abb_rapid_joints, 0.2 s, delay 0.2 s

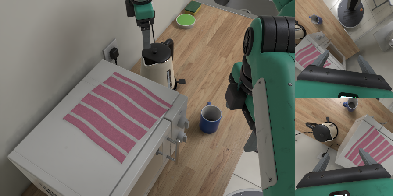R joints -5 108 11 110 -71 89 -154, 454 -508 437, 0 0 -100, 7 100 0, 93. L joints 110 5 -74 109 -66 99 -75, 350 -88 523, 2 -1 -100, 7 100 -1, 92. Torso joints 873. Camera 575 164 1000, -10 -60 -79, -97 23 -5
T_ROB_R: MoveAbsJ [-5.4,108.3,10.9,109.8,-71.1,88.7,-153.8], vmax, fine, tool0;
T_ROB_R: g_MoveTo 93.0;
T_ROB_L: MoveAbsJ [110.5,5.2,-74.3,109.5,-66.3,98.5,-75.2], vmax, fine, tool0;
T_ROB_L: g_MoveTo 91.8;
Set_torso [872.6];

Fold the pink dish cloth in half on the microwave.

T_ROB_R: MoveAbsJ [-17.0,114.2,14.4,104.6,-68.7,80.8,-144.2], vmax, fine, tool0;
T_ROB_R: g_MoveTo 67.0;
T_ROB_L: MoveAbsJ [107.3,-3.9,-78.0,101.8,-77.5,94.7,-88.5], vmax, fine, tool0;
T_ROB_L: g_MoveTo 65.9;
